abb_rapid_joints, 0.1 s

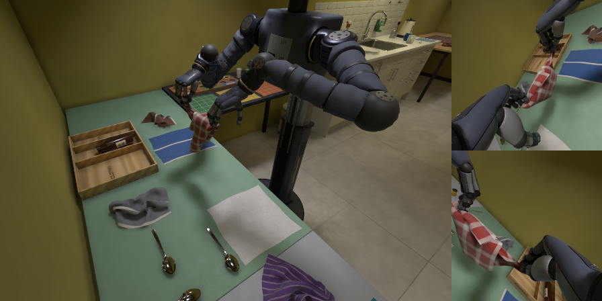R joints 31 26 -36 131 16 -91 36, 499 -90 333, 25 7 -97, 93 25 26, 0, tips 13 42 125, 20 52 126, 3 51 126, -12 47 122, -28 49 109. L joints 72 55 -73 132 57 -72 47, 449 128 341, 0 0 -100, -87 50 0, 67, tips 15 -6 124, 22 -88 125, 4 -88 125, -13 -88 122, -27 -89 109. Torso joints 849. Base. Camera 820 684 732, -44 -66 -61, -84 54 2
T_ROB_R: MoveAbsJ [31.3,25.6,-36.2,130.9,15.7,-91.4,35.6], vmax, fine, tool0;
T_ROB_R: g_MoveTo 0.0;
T_ROB_R: Set_thumb [13.5,42.4,124.8];
T_ROB_R: Set_index [20.3,51.6,125.9];
T_ROB_R: Set_middle [3.4,50.9,125.7];
T_ROB_R: Set_ring [-12.4,47.2,121.9];
T_ROB_R: Set_little [-27.6,49.1,109.4];
T_ROB_L: MoveAbsJ [71.9,55.0,-72.7,132.1,57.1,-72.5,47.1], vmax, fine, tool0;
T_ROB_L: g_MoveTo 67.0;
T_ROB_L: Set_thumb [14.7,-5.8,124.4];
T_ROB_L: Set_index [21.5,-87.8,125.3];
T_ROB_L: Set_middle [3.6,-87.8,125.3];
T_ROB_L: Set_ring [-12.7,-88.0,121.8];
T_ROB_L: Set_little [-27.4,-89.5,109.1];
Set_torso [849.3];
Set_base [0.0,0.0,0.0];

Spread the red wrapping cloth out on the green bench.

T_ROB_R: Set_thumb [17.2,61.5,116.6];
T_ROB_R: Set_index [20.1,39.6,121.4];
T_ROB_R: Set_middle [4.6,45.6,123.3];
T_ROB_R: Set_little [-27.5,49.1,109.4];
T_ROB_L: MoveAbsJ [72.0,56.0,-72.4,132.3,57.8,-72.2,46.4], vmax, fine, tool0;
T_ROB_L: g_MoveTo 65.8;
T_ROB_L: Set_thumb [14.4,-5.2,124.3];
T_ROB_L: Set_index [21.4,-87.0,125.7];
T_ROB_L: Set_middle [4.0,-86.8,124.9];
T_ROB_L: Set_ring [-12.7,-88.7,121.1];
T_ROB_L: Set_little [-27.4,-88.6,109.4];
